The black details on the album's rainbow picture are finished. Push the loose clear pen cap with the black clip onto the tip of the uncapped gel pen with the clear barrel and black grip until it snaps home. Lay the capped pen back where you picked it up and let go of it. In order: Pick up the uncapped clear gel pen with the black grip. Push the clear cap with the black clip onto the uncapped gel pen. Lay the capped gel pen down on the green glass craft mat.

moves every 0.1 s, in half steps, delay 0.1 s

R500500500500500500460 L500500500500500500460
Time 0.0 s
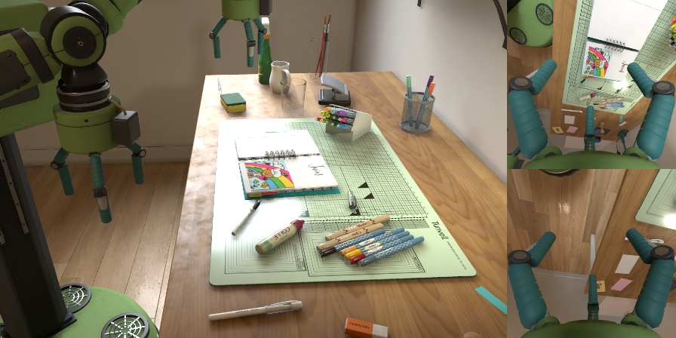C529 R450588382500600500568500573102e389550353 L497569492500600500568500574102e452521545

R506502505506502501460 L500520500500496500460
R515504514513506500460e506490505 L500550500500490500460
R529506526523510500460e513490510 L500586500500484500460
R542506536530514500470e518504517 L500614497500478500472
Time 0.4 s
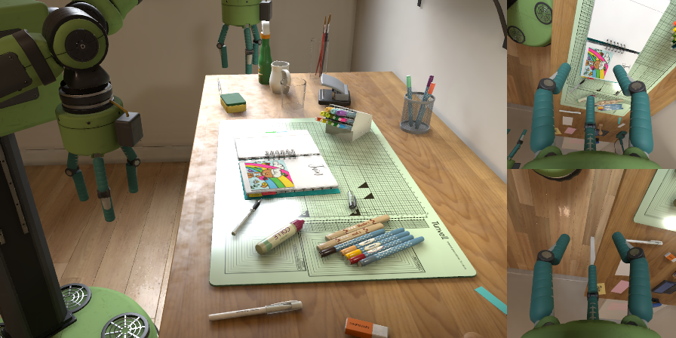C529 R451588383500600503569498573069e390550353 L497572492500600500566500575070e452522545

R552508546538518501500e528520524 L502628486500472500500
R557512553544520502500e527528530 L503630470500466500500
R559510553546522501500e531528532 L504616445500460500500
R561512552546522501500 L505598419500454500500
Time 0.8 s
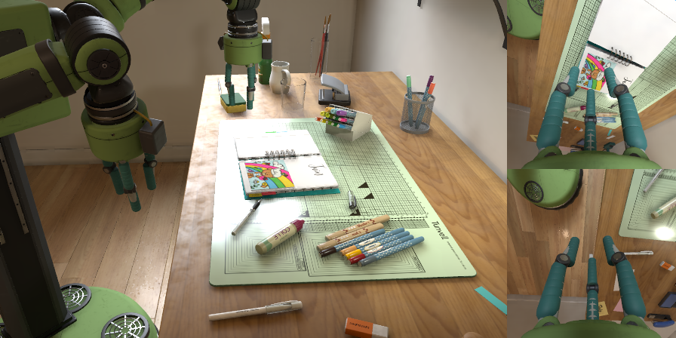C529 R460590391500597526576483562040e394551357 L497594489500600500552500585042e455526545

R557510550543522501500 L507574405499454498500
R551508545540518500500 L507554405499456498500e573698448
R547506540536516501500 L509540411499458498500
R545506541536516501500 L508532404499458498500e550662410
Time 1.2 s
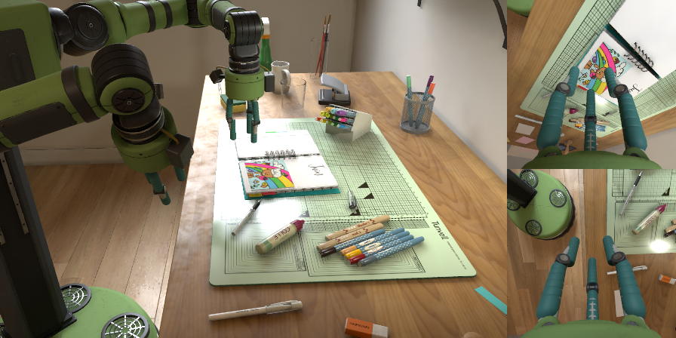C529 R469591399504587549583470547040e398556362 L498607475500600500528500596042e468549539

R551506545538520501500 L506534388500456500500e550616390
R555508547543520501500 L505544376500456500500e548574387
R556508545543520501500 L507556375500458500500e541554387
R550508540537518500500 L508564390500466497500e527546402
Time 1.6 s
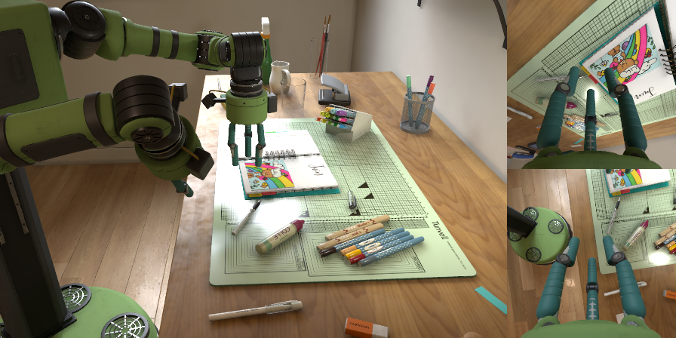C529 R478592406510574567587462530040e402560369 L499613456499600500503500600042e476572523

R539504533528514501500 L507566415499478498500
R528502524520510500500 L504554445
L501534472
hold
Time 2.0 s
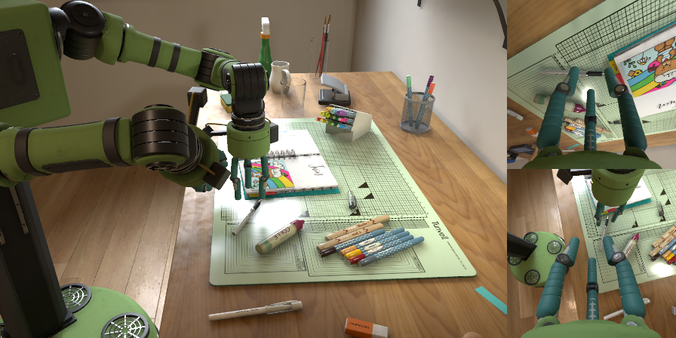C529 R484593411515562577589458517040e406562376 L500623442500600500491500600042e480579508

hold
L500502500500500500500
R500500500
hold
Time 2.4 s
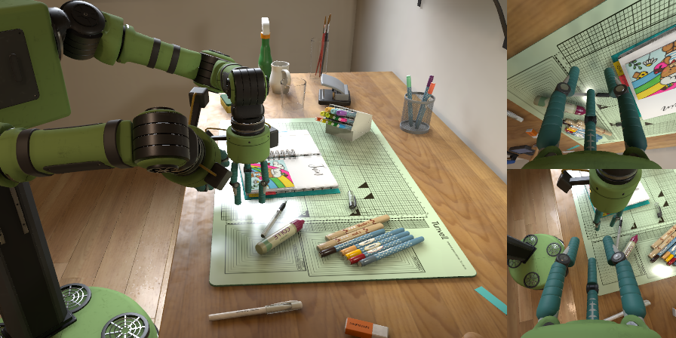C529 R484593412515561577589458516040e406563376 L500624442500600500490500600042e479580507

L504500499500500500496
L525498496
L550496493
L573500491
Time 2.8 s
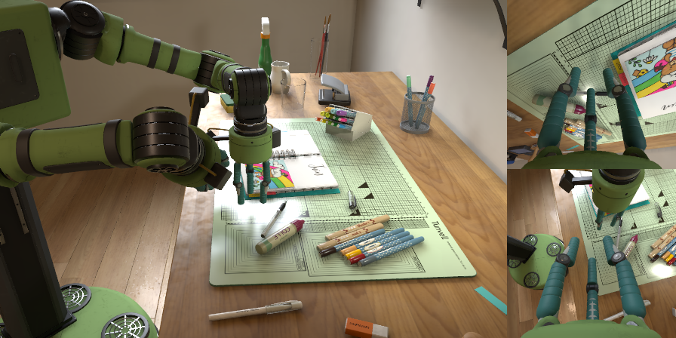C529 R484593412516561577589458516040e406563376 L502624441500600500490500600038e480580507

L579506489
L560522493
L535534497
L512536499
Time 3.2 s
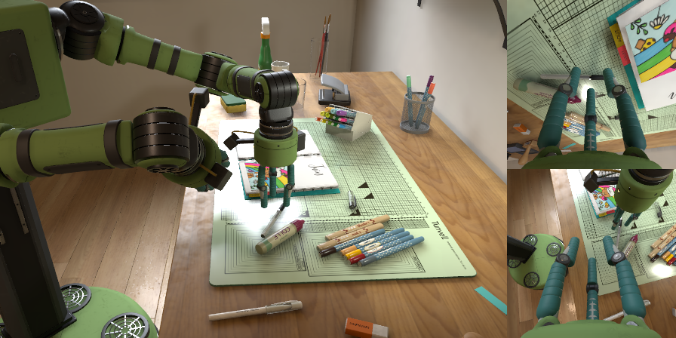C529 R485593412516561577589458516040e406563376 L514626440499600500490500600038e481580501

L503532500
hold
L500510500
hold
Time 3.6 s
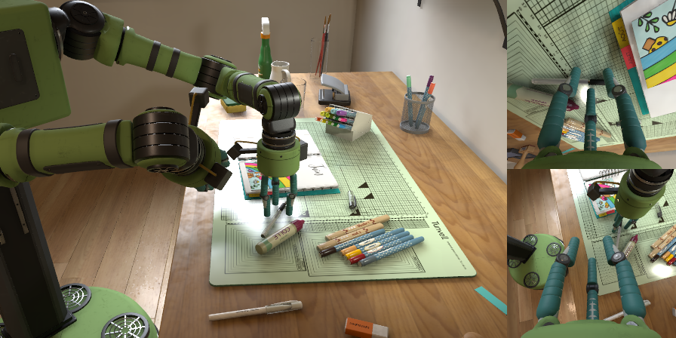C529 R485593412516561577589458516040e406563376 L515631440500600500490500600038e480581500

L500500500500500500462
L500500500
hold
hold
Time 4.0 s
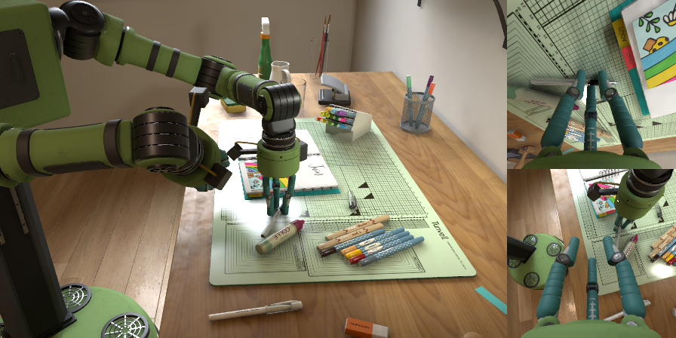C529 R485593412516561577589458516040e406563376 L515631440500600500490500600016e480582500

hold
hold
R514504502500516497500 L500466500500498500500
R528508504504534495500 L500434497498494504500
R544514505504554492500 L501414492496476518500e519462478
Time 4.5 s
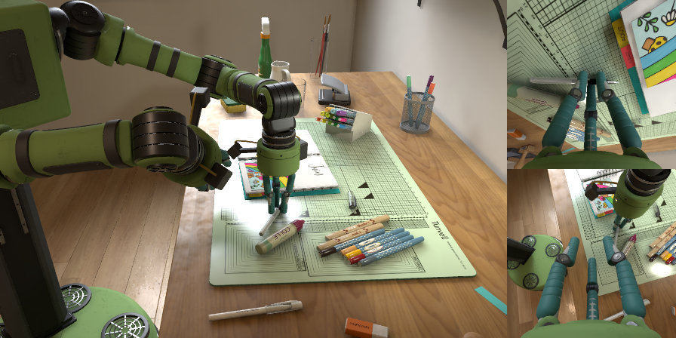C529 R486593412519561577590457512040e406563376 L515629439500600500490500599016e481581500

R552516506507568490500 L501416484496458535500e524446465
R559518506508576487500 L503432478494442549500e525440456
R562518506509580486500 L505444474493434555500e520446453
R562516506509580486500 L505454474492432556500e513464453
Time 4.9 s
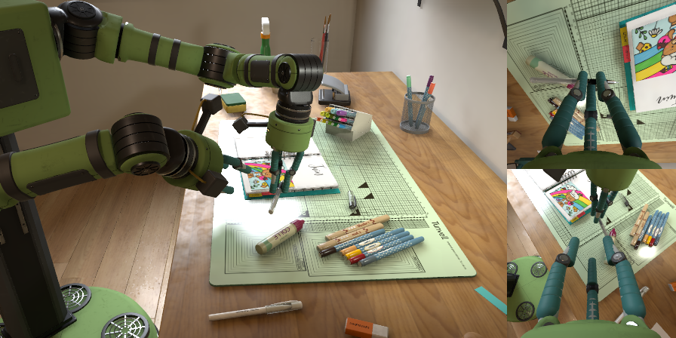C529 R495596413550558565585452477040e398572367 L515616437480598495466498594016e484574495

R560514507509576486500e489524498 L505458474492434553500e508476454
R564518512509572486500 L505464476493442548500
R571522515506564485500 L504470479494450539500
R576526518506548488500 L503482488496468525500
